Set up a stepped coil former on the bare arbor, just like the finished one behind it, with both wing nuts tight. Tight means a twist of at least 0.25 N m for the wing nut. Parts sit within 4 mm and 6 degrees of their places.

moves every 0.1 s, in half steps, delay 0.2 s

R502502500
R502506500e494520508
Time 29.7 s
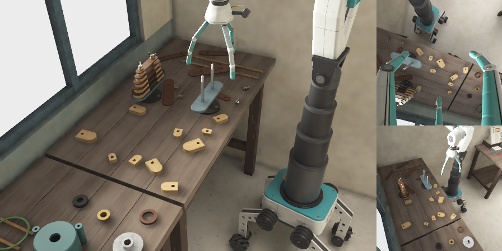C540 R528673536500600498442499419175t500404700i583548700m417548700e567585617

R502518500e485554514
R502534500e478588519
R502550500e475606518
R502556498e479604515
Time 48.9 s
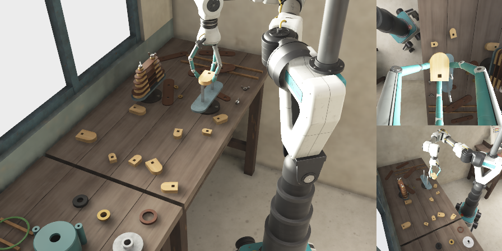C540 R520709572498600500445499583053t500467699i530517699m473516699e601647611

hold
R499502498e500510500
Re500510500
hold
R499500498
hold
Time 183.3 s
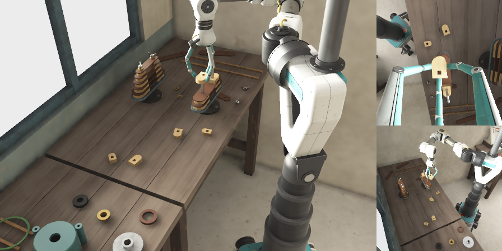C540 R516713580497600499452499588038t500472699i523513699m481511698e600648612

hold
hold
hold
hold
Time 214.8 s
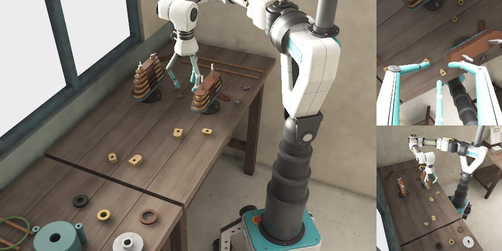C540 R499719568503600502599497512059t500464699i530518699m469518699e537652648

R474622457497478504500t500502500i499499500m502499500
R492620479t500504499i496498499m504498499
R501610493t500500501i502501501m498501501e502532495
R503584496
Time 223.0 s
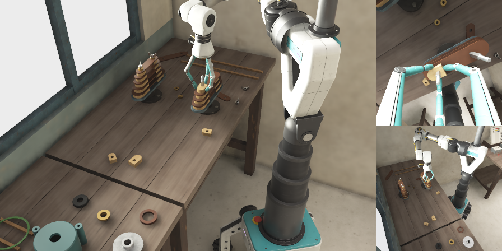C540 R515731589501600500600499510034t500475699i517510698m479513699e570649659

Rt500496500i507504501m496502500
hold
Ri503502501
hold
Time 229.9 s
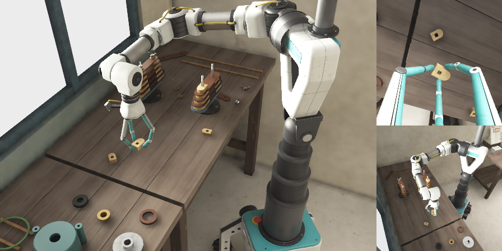C540 R455745521500600502558498582032t500479698i521511699m479511699e495665601

R601384618501492497500
R598400617501494497500m506498498
R598420617503494496500e607458608
R598450617503494496500e621470605
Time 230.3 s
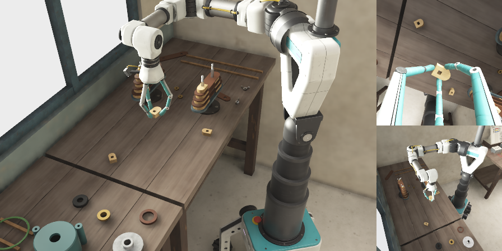C540 R471723542498600501554500584032t500479698i521511699m480511699e507656624

R600474616503494496500e634486599
R601492618501494497500e650492591
R599500619502494499500
R598498617502492499500
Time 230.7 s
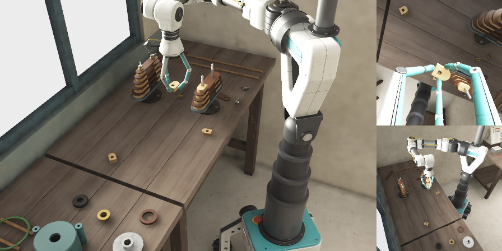C540 R489712563498600502551499586032t500479698i521511699m480511699e528650643

R596496613
R598496612501494497500
R598498612502494499500
R594498605502494499500
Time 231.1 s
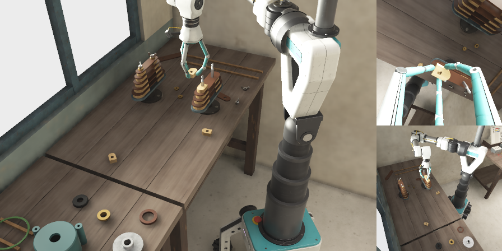C540 R506712585498600502548499588032t500479698i521511699m480511699e559650657

R584500593502494499500
R559506565
R533514540
R512512516
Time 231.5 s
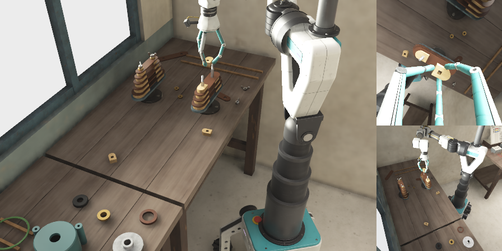C540 R522711605498600502544499590032t500479698i521511699m480511699e593648659

Ri493499498
hold
hold
hold
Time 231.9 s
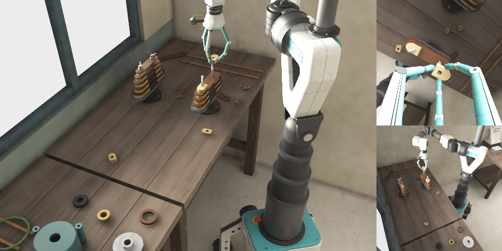C540 R526713611499600502543499590032t500479698i521511699m480511699e602648658

Ri494498499
hold
hold
hold
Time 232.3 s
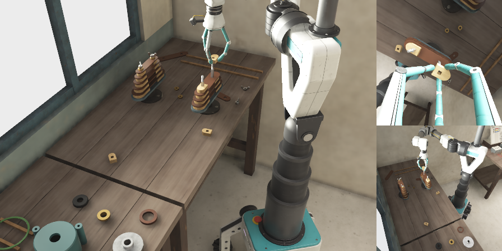C540 R526713611499600503544498590032t500479698i521511699m480511699e602648658

hold
Ri493498498
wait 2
R497508495
R496514493
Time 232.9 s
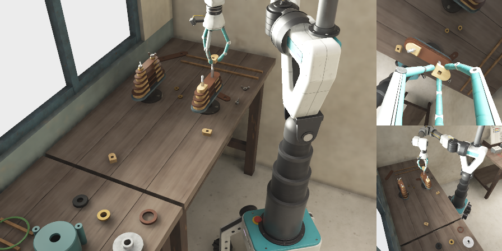C540 R526713611499600503544498590032t500479698i521511699m479511699e602648658

R497518495
R498518496
R501520497
R501522497
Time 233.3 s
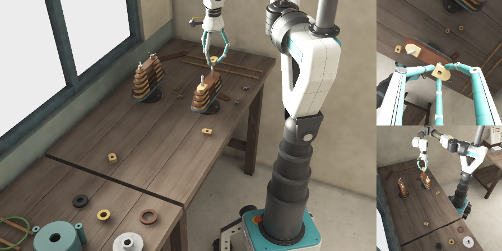C540 R525715610499600503544498590032t500479698i521511699m479511699e601648658

R501524497e505504497
R501528497e506508499
R501530497
R501534497
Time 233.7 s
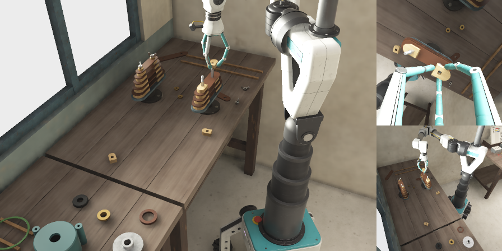C540 R525719610499600503544498590032t500479698i521511699m479511699e601647658

R501542497
R501550497
R499546498
R499536498i495498499m505499499
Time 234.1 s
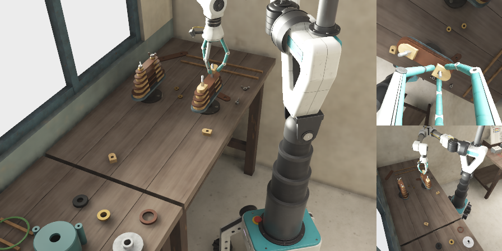C540 R525726610499600503544498590032t500480698i520511699m479511699e601648658

R499520498t500501500i498499500m502500500
Rt500499500i501500500m499500500
Rt500498500i501501500m499501500
Rt500497500i502501500m498501500
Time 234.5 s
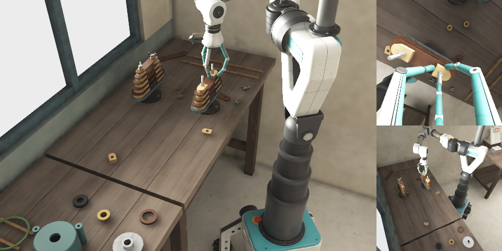C540 R525731610499600503544498590032t500480698i521511699m479512699e600647658

Rt500497500i502502500
Rt500494500i504503500m495503500
Rt500494501m495504500
Rt500495501m495504500
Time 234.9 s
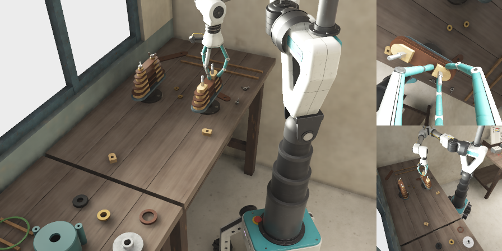C540 R525731610499600503544498590038t500476698i523513699m477512699e600647658

Ri501501500
Rm500500501
Rt500499500m502499500
Rm502499500
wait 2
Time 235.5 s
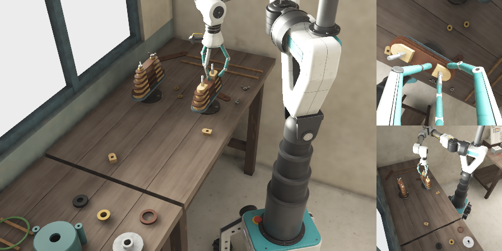C540 R525732610499600503544498590048t500470699i526515699m473515699e600647658

R501490497
R500478500
R495464509500508500500
R489462528500522500500e513506496
R473472562500544500500e516510496
R458486596499562498500
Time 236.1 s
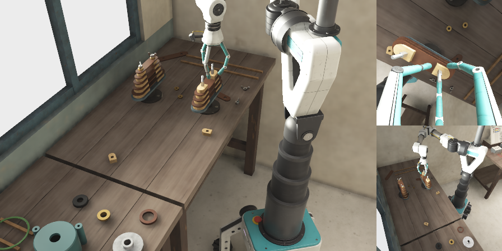C540 R525728611499600503545498590048t500470699i526515699m473515699e601647658

R448498620497578499500
R446502629499584498500t500497500i503502500m498501500e490500503
R443504633500588500500t500492500i507504500m493504500e482502504
R441504634500590500500e465504506
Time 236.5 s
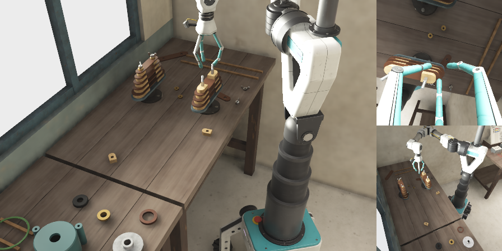C540 R518724626500600502572499569048t500470699i526515699m473515699e602648658

R441504634502590499500e453502508
R439502633501590497500e442504509
R440502632501590497500e435502508
R440508632502590499500e428508507
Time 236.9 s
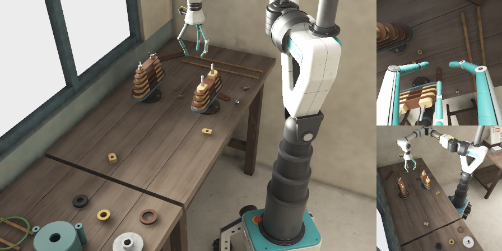C540 R507725651502600500598498521063t500462699i533519699m467519699e597648659

R439528635502590499500
R439554635504588498500
R439584633503588496500
R439600629503586496500
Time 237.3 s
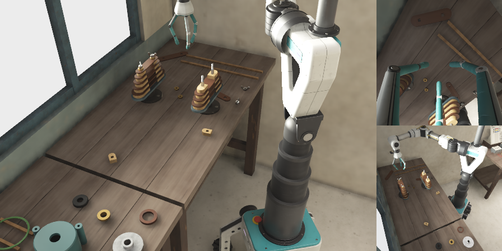C540 R496727675503600497594496465064t500462699i533519699m467519699e584649660

R447600613504576498500
R457590597505564497500
R469572573506548499500
R479552548504532500500
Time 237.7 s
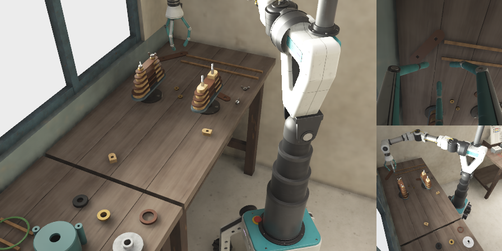C540 R486743698505600494563492422064t500462699i533519699m467519699e561652657

R490532525505518502500
hold
hold
hold
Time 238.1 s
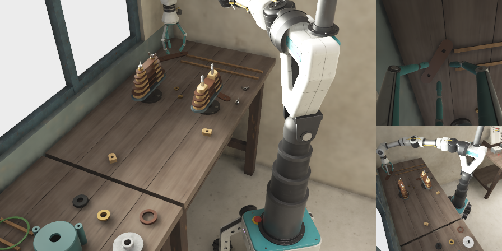C540 R481754709505600494542493410064t500462699i533519699m467519699e544660651

hold
R504500494500500500500
hold
hold
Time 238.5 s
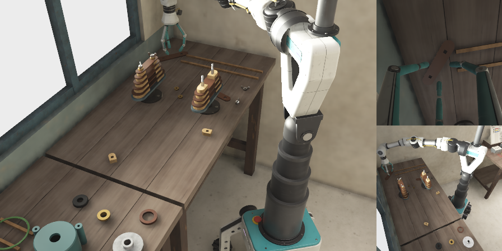C540 R481754710504600495541494409064t500462699i533519699m467519699e544660651

hold
R511512490504500503500
R513528487509500505500
R514536488
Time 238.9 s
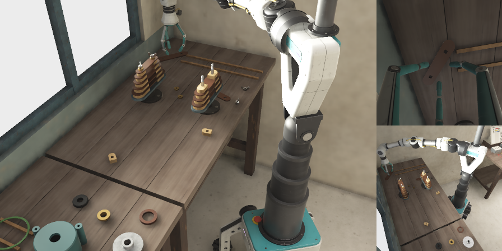C540 R481754710504600495541494409064t500462699i533519699m467519699e543660651

R511536490
R505530493
R504524494
R504512496
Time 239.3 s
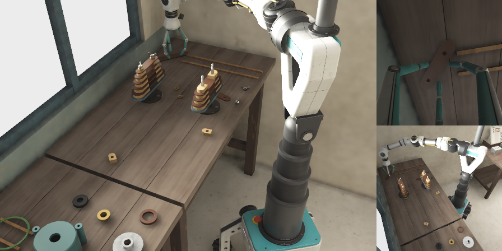C540 R482760709502600499541498409064t500462699i533519699m467519699e548659653

hold
hold
Rt500502500i498499500m502499500
Rt500508500i493496500m507496500
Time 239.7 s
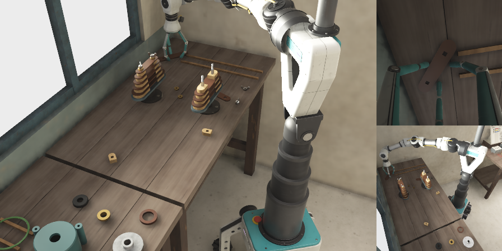C540 R482763709502600499541498409064t500462699i533519699m466519699e547661653

Rt500512500i490494500m510494500
Rt500512500i490494500m510494500
Rt500501500i496497500m505497500
Rt500504499i497496499m504497499
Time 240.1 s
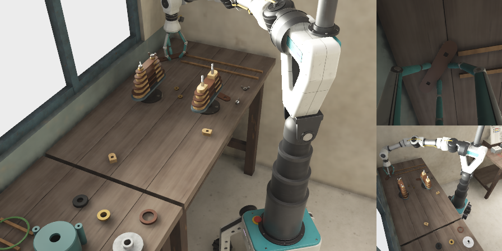C540 R482763709502600499541498409051t500468700i527517699m473517699e547661653

R505502493t500506498i494495498m506495498
R505500493t500509498i493494498m507495498
R504498496
R504496494
R504496494
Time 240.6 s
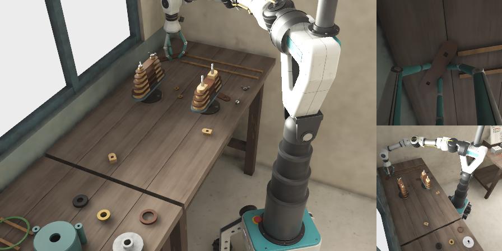C540 R482763709502600499541499409044t500468699i522515698m478515698e548660653

R504494494
R504492496
R503486496
R503478496
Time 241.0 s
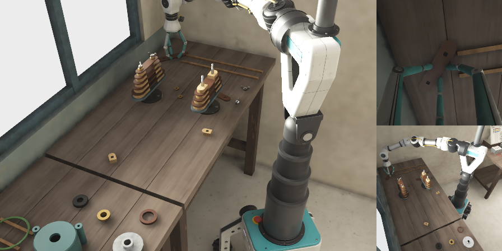C540 R482762709502600499541498409039t500472699i521514698m480514698e548660653

R503472496
R504470496
R504470496
R504474496
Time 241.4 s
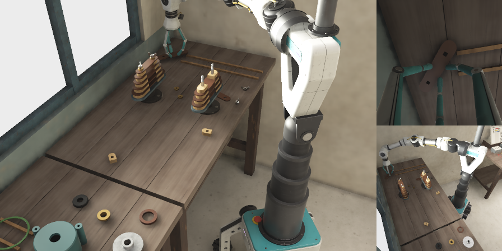C540 R482759709502600499542498409039t500472699i521514698m480514698e549659653

hold
R504492494
hold
hold
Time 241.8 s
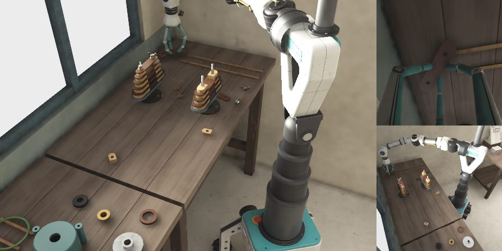C540 R482755709502600499541498409039t500472699i521514698m480514698e550657654

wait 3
R505498493
R507496492
hold
hold
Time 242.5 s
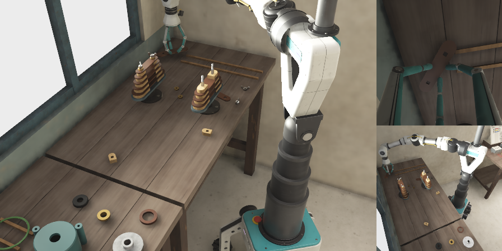C540 R482755709502600499542498409039t500472699i521514698m480514698e551657654

hold
R508500494500498500500
R514498488500496500500
R531498478500492500500
R548496467500486500500
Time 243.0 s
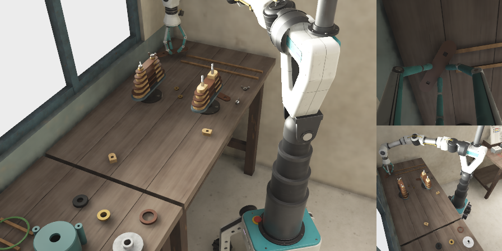C540 R483754709502600499542498409039t500472699i521514698m480514698e552657655

R563498456500482500500
R572498451500478500500
R574500448498476501500e582480513
R574500450498476501500e582486508
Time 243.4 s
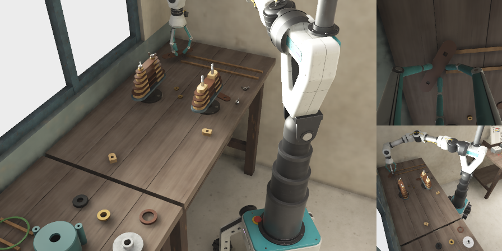C540 R491754703502600500550499413038t500472699i521514698m480514698e562653658

R565504455497480499500
R552510465497484499500
R533516477
R517518489500496500500
